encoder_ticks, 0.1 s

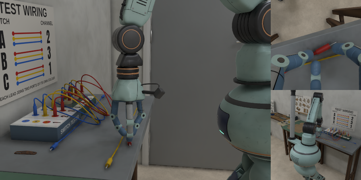R joints -23 30 124 -2 18 -19, 340 169 29, -1 4 -100, 72 69 2, 28, tips 0 -14 147, 34 20 147, -12 7 147. Torso joints 278. Base. Camera 224 885 308, 13 -97 -22, -99 -14 0
1785,2394,3464,2027,2251,1832,28,0,-14,147,34,20,147,-12,7,147,278,0,0,2048

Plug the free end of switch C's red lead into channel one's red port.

1787,2410,3464,2026,2234,1832,28,0,-14,146,34,20,147,-13,7,147,278,0,0,2048
